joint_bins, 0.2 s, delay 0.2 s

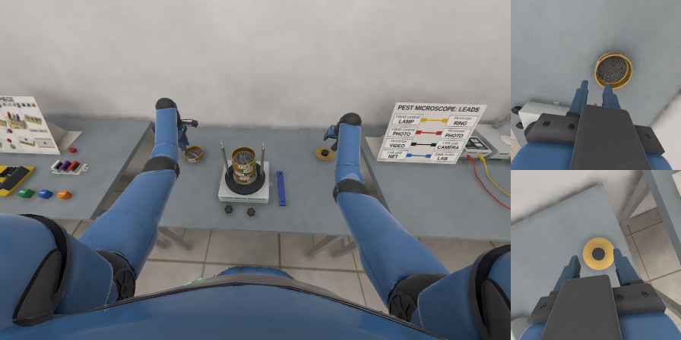R joints 12 47 55 0 -73 0, 786 -362 902, 49 -10 -87, -20 -98 0, 63. L joints 17 56 43 0 -99 75, 692 403 899, 0 0 -100, 100 4 0, 30. Torso joints 619. Base. Camera 103 4 1535, 58 4 -81, 6 -100 0

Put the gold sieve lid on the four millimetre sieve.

128 128 128 128 128 128 172 128 128 128 128 128 128 81 113 128 128 128
